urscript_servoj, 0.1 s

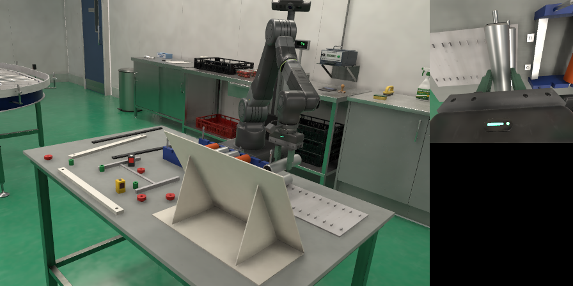R joints -58 39 79 1 62 58, 390 415 116, -1 1 -100, 0 -100 -1, 39. Torso joints 456. Base. Camera 1420 1066 569, -69 -66 -31, -71 71 6
servoj([-1.0177, 0.6750, 1.3821, 0.0089, 1.0810, 1.0178])
rq_move(164)
set_torso([0.456])
set_base([0.000, 0.000, 0.0000])

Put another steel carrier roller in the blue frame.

servoj([-0.9709, 0.5816, 1.4510, 0.0075, 1.1087, 0.9724])
rq_move(199)
